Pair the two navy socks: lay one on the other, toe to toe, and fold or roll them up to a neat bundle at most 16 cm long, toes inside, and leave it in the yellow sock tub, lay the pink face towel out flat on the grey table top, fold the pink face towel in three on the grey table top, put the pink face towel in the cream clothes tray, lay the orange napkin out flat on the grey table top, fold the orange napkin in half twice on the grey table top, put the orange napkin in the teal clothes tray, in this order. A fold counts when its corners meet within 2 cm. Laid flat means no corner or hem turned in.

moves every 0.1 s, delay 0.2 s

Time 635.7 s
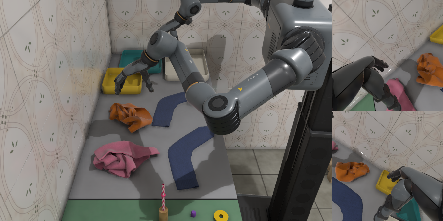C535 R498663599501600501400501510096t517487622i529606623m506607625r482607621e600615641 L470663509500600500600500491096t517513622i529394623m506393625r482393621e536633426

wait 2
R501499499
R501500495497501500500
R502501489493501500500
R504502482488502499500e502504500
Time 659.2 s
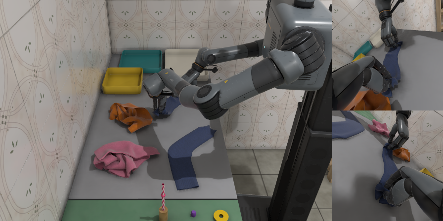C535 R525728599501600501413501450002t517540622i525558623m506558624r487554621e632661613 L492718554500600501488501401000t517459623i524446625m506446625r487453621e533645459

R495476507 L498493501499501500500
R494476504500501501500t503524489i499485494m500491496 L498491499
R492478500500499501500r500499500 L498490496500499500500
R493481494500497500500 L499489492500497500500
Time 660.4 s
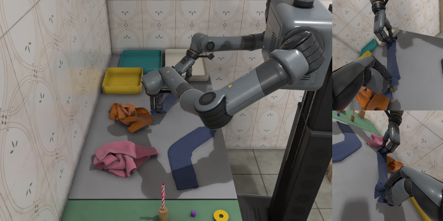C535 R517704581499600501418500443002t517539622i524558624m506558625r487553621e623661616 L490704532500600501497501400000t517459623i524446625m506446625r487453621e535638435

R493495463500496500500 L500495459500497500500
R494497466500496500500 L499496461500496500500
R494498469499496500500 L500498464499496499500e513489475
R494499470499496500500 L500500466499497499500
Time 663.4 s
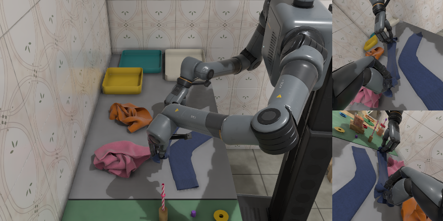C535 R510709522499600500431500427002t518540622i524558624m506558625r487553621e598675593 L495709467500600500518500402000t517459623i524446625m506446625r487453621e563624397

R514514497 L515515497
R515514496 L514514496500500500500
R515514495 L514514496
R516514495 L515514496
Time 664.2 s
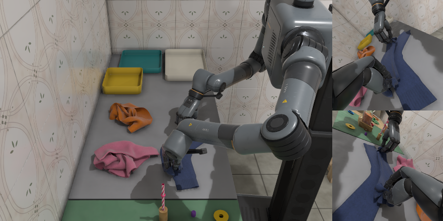C535 R524721519499600501431500427002t518540622i524558624m506558625r487553621e610676592 L509722464500600500518500402000t517459623i524446625m506446625r487453621e569625394

R516510496 L516510495
R513508497 L513507496
R510505498 L508505497
R505502499 L504503498
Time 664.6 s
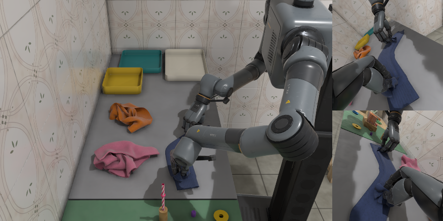C535 R530725517499600501431500427002t518540622i524558624m506558625r487553621e615676592 L516725462500600500518500402000t517459623i524446625m506446625r487453621e572624393

hold
hold
R502501499 L502500499
R503501499 L504500498
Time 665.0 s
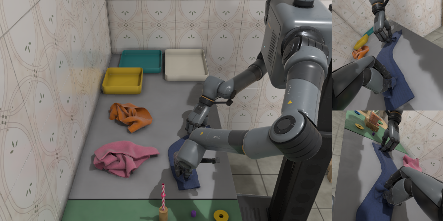C535 R532726517499600501431500427002t518540622i524558624m506558625r487553621e616675592 L517726461500600500518500402000t517459623i524446625m506446625r487453621e573624393

R505502499 L504501498
R505502499 L504501498
hold
hold
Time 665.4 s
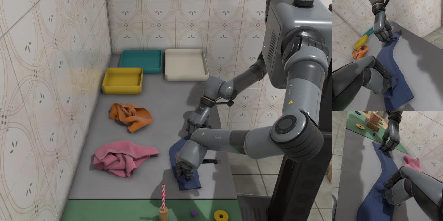C535 R534727517499600501431500427002t518540622i524558624m506558625r487553621e618675592 L519727461500600500518500402000t517459623i524446625m506446625r487453621e573624392

hold
R501500501t502521491i499487495m500493497r500501500 L500501498t503478489i499515493m500508496r500498500
R504500504t501506498i500498499m500502499r499509501 L501500495t501492496i500504497m500499498r499490501
R507500507t499488501i501511501m500512500r499516501 L502500493t500509500i501490500m500490500r499486500
R507500507t499481502i501515501m500512500r498519500 L502500492t500515501i501487500m500488500r499484500
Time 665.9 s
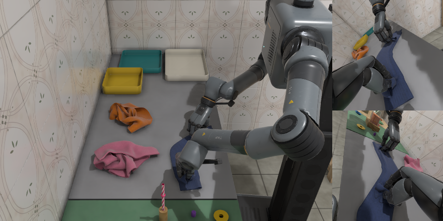C535 R534727517499600501431500427002t518540622i524558624m506558625r487553621e619675593 L519727460500600500518500402000t517459622i524446625m506446625r487452621e574623392

R505500506t499478501i501515500m500514500r499512499 L501500494t500517502i501486501m500487501
R502500503t500488501m500507500r499506499 L500500497t500510501i501492500m500493500r499493500
Rt500496500i500502500m500503500 Li500498500m500498500
Rr500501500
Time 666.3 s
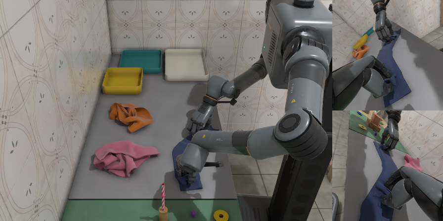C535 R537727520499600501431500427037t517520623i526574624m506573624r485572621e621674595 L520727457500600500518500402026t517474623i525432625m506432624r486434621e575622391

Rt500501500 Lt500499500
R501500500t500497500i500503500m500503500r500504500 L500500500t500503500i500497500m500496500r500496500
R503501503t500492500i501508500m500509500r499509500 L501500497t500509500i501491500m500491500r499490500
R506501506t500486500i501513500m500514500r499513500 L501501494t500512500i501488500m500488500r499490500
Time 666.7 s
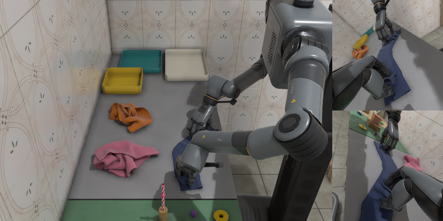C535 R537727520499600501431500427040t517519624i526575625m506575624r485575621e621674595 L519727457500600500518500402028t517476623i526431624m506430624r485431621e575622391

R507501507i501511500m500512500r499511500 L502501492r499491500
R506501506t500491500i501509500m500509500 L502501493
R503501504t500494500i501506500m500506500 L501501496i500498500
Rr500501500
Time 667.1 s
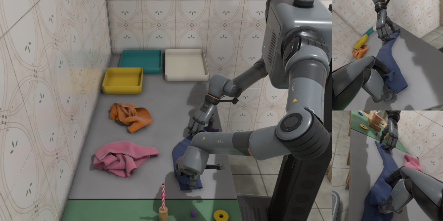C535 R539727522499600501431500427064t517507624i527587625m506588624r484587621e624673597 L520727454500600501518501402049t517486623i527420624m506420624r485421621e576621391

R500501500
Rt500501500r500498500
Rt500507500i500497500m500498500r500497500
Rt500513500i500494500m500496500
R500501500t501516499i499492500m500495500
Rt501511499m500495500r500497500
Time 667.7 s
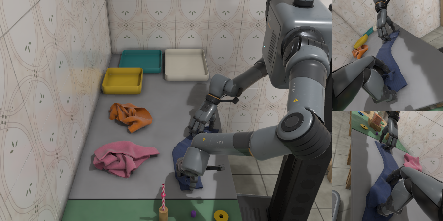C535 R539727522499600501431500427063t517509624i527588625m506589624r484585621e624672597 L520727454500600501518500402050t517486623i527420624m506420624r484420621e576621391

Rt500505500i500495500m500495500r501494500 Lm500500501
Ri500496500m500495500r501492500 Li500500501
Rt500499500m500496500
Rt500499500m500496500r500495500
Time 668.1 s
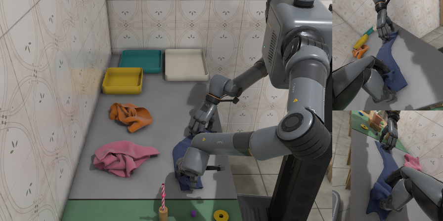C535 R539727522499600501431500427048t517519623i527582625m506584624r484581621e624672597 L520727454500600501518501402050t517487623i527420625m506420625r484420621e576621391

R500502500i500498500 Li500501500
Rt500499500
Rm500498500r500498500
Rt500499500 Li500500499m500501499
R502501503t500497501i500500501m500500501r500501500
R506501506t499489502i501507501m500508501r499511501
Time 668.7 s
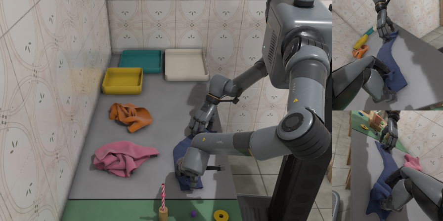C535 R539727522499600501431500427046t517518623i527580625m506580624r485574621e624673597 L520727454500600501518501402050t517487623i527420625m506420625r484420621e576621391

R509502509t500482501i501514500m500517500r498520500
R510502510t500479499i502517499m500518499r498520500
R508502509t500481498i501515498m500515499r499516499 Li500501500
Rt500484497i501511498m500511499r499509499
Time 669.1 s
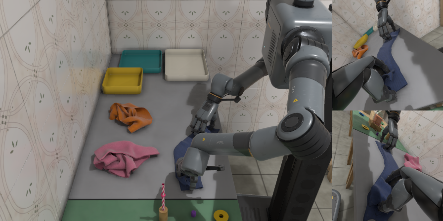C535 R542727525499600501431500427075t517503625i528594626m506595625r483592622e627671599 L520727454500600501518501402050t517487623i527420624m506420624r484420621e576621391

Rt500490497i501507498
Rt500499500m500504500r500502500
Rt500503501i500502500m500501500 Lm500500501
Rt500504502i500500501
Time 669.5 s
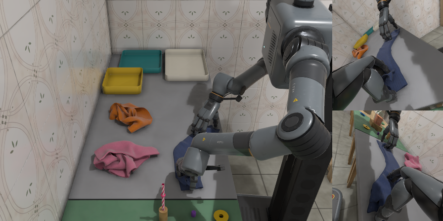C535 R543728526499600501431500427096t517488622i529605623m506605624r483601621e628670600 L520727454500600501518500402050t517487623i527420624m506420624r484420621e576621391

Ri500496501m500499500 L500499499t500495500i500504500m500504500r500505500
Ri499495502m500498501 L500497498i500505500m500505500
Rt500501500i500495501m500497501 L501496496t500495500m500505499r500506500
Rt500502501i500496501r500497500 L502497493t500496500i500504500m500504500
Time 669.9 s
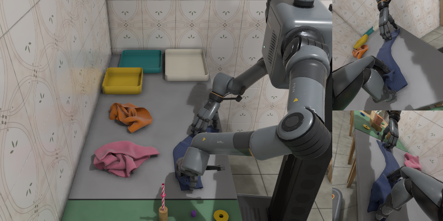C535 R543728526499600501431500427095t517492623i529603624m506605624r483601621e628670600 L520726453500600501518500402042t517483623i526424624m506424625r485424621e576621391

Rt500506502i500494501m500496501r501494500 L502498490t500495500m500501500r500505499
L503500489t500501500i500500501r500501499
L503501489t500499500i500501500m500501500r500502500
Rt500501500i500499500 L503502488t501492499i500505499m500504499r500504500
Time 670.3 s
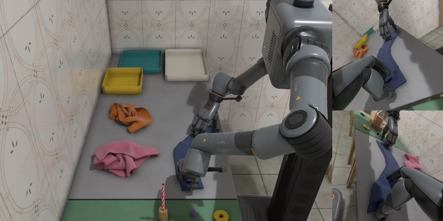C535 R543728526499600501431500427088t517497625i528598625m506603625r483596621e628670600 L521726450500600501518501402037t517479623i526426625m506426625r485428621e577618390

Rt500499500m500498500 L502502488t500499500i500502500m500501500r500501500
Rt500498500 L502502489r500498500
Rt500498500 L503501489
Rt500498500i500501500m500499500 L503501489i500499500
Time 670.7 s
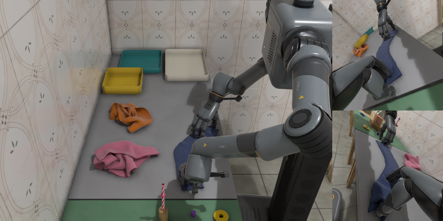C535 R543728526499600501431500427087t517496625i528598625m506602625r483595621e628670600 L523726444500600501518501402034t517478623i526428625m506427624r485428621e579617389

L503501490r500499500
Rt500498500 L502501492
L501500495
hold
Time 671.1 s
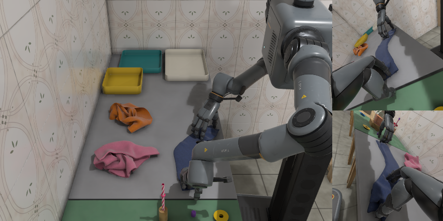C535 R543728526499600501431500427089t517495624i528599625m506602624r483595621e628670600 L524727441500600501518501402036t517479623i526427625m506427625r485427621e580616389

Rr500499500 L500500499
hold
hold
R500498500t500499500 L500493501
R499495500 L500484501
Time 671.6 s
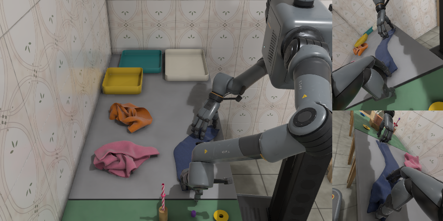C535 R543728526499600501431500427090t517494624i528599625m506602624r483595621e628670600 L524727440500600500518500402036t517479623i526427625m506427625r485427621e581616389

R499492500 L500475502
R499491500t500499500i500502500r499507500 L499469503
R499493499 L492468506500499500500
R498496498 L485471511
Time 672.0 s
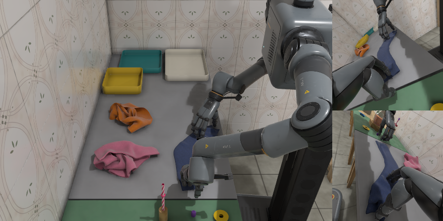C535 R543725526499600501431500427091t517493624i528600625m506601625r483596621e628670601 L523717441500600500518500402036t517479623i526427625m506427625r485427621e582608388

R498498497500501500500 L476473515500499500500
R498499497 L469475517500498500500
R499499497 L463477516
R499498498500501499500 L459479514500499500500e480513506
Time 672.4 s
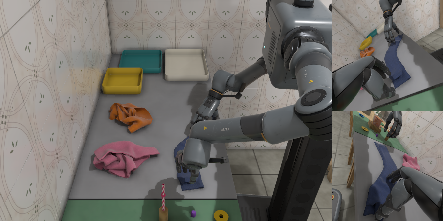C535 R542724525499600501431500428092t517492623i529601625m506601625r483601621e627671600 L516706445500600500519500402036t517479623i526427625m506427625r485427621e579606388

R499499498 L459480511500498500500
L460482508
L462484507500499500500
L462483506500498500500
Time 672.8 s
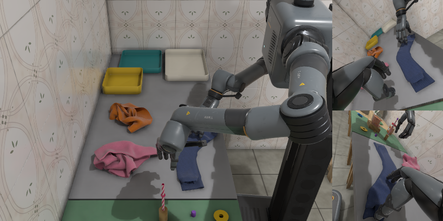C535 R542723525500600501430501429092t517492623i529601625m506601625r483601621e627671599 L499697451500600500522500402036t517479623i526427625m506427625r485427621e571611391

L462484504
L462485502500499501500
L462488500500499501500
L464490499
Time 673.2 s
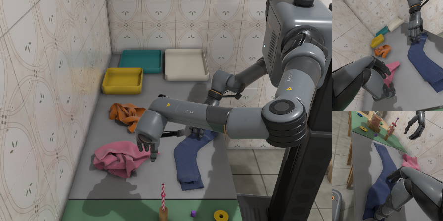C535 R542723525500600501430501428092t517492623i529601625m506601625r483601621e627671599 L482690453501600500524500403036t517479623i526427625m506427625r485427621e561617396

L471493499500499500500
L480495499
L490498499
R501499500
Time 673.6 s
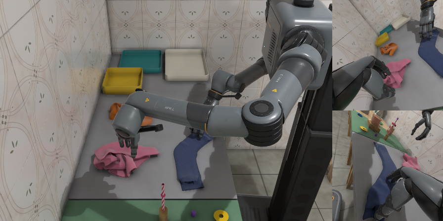C535 R542723525500600501430501429092t517492623i529601625m506601625r483601621e627671599 L467687452501600501525500403036t517479623i526427625m506427625r485427621e553621402

hold
hold
R500502500t500503500i500498500m500497500r500497500
R499504500t500509500i499493500m500492500r501492500
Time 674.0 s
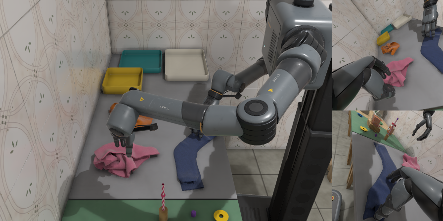C535 R542723525500600501430501428092t517492623i529601625m506601625r483601621e627671599 L467686452500600500525500403036t517479623i526427625m506427625r485427621e552621403

R499504499t500512500i499489500m500488500r501488500
R500504499t500511500i499490499m500488500r501488500
R500504499t500504500i499492499m500495500r500495500
R500503499t500504500i500497500m500497500r500496500
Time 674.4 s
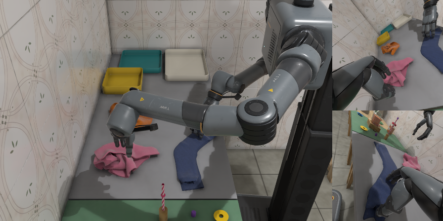C535 R542724524500600501430501428073t517502624i528592625m506591625r483592621e627671598 L467686452500600500525500403036t517479623i526427625m506427625r485427621e552621403

R500502500t500503500r500495500
Rt500508500i500498500m500498500
Rt500500499i500499500m500499500r500499500
R500500500t500504500i500496500m500498500r500497500
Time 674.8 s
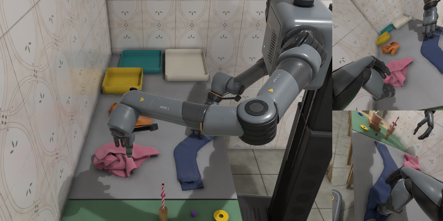C535 R542726524500600501430501428062t517509624i527587625m506587625r484584621e627671598 L467686452500600500525500403036t517479623i526427625m506427625r485427621e552621403

Rt500497500i500501500m500499500r500503500
Ri500501500m500500499
R500502500m500501500
R500504500r500501500
R500504500
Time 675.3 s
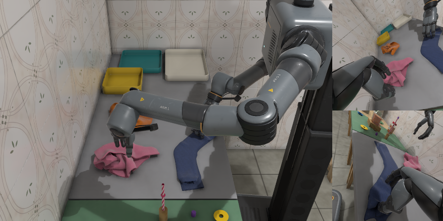C535 R542726524500600501430501428061t517508624i527586625m506585624r484586621e627671598 L467686452500600500525500403036t517479623i526427625m506427625r485427621e552621403

R500504500
R500504500
R500504500
R500504500500500500500
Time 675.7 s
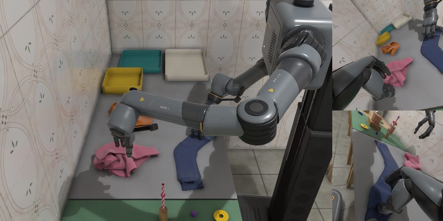C535 R542727524500600501430501428062t517508624i527586625m506586624r484586621e626671598 L467686452500600500525500403036t517479623i526427625m506427625r485427621e552621403

hold
hold
Rt500504500i500496500m500496500r500496500 L499500500
R499503499t500505500i500495500m500495500r500495500
R497504498
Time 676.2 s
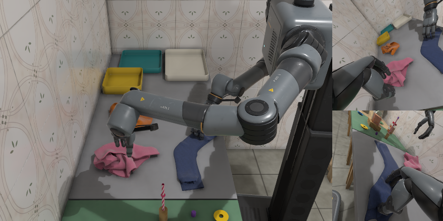C535 R541728524499600501430500428062t517507624i527585625m506585624r484586621e627671598 L467686452500600500525500403036t517479623i526427625m506427625r485427621e552621403

R497504497t500505500i500495500m500495500r500495500
R497504498t500505500i500495500m500496501r500495500
R498504499
Rt500505500
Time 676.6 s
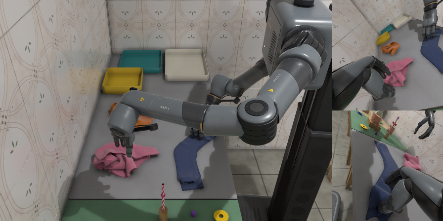C535 R540728523499600501430500428052t516511624i526579625m506579624r484580621e625672597 L467686452500600500525500403036t517479623i526427625m506427625r485427621e552621403

Rt500502500i500499500r500497500
R501504501t501512499i499493499m500497499r501494500
Rt502521497i499488498m500494499r501494500
R500504500t502526494i499485497m500492498r500495500
